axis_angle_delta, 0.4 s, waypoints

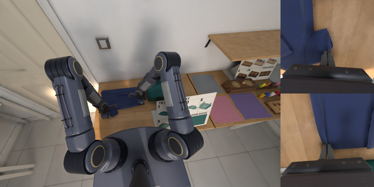R 429 -68 14, 0 0 -100, 100 0 0, 2. L 352 219 14, -1 0 -100, -100 1 1, 2. Base. Head -8 58. Camera 40 -9 809, 53 -7 -85, -14 -99 0

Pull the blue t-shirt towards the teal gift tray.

right position: 0.1 0.0 0.0; rotation: 0.85 -0.51 0.16 0.1; gripper: 0.0
left position: 0.3 0.0 0.6; rotation: 0.16 -0.98 0.14 0.1; gripper: 0.1
base: 0.0 0.0 0.0
head: -0.1 0.0
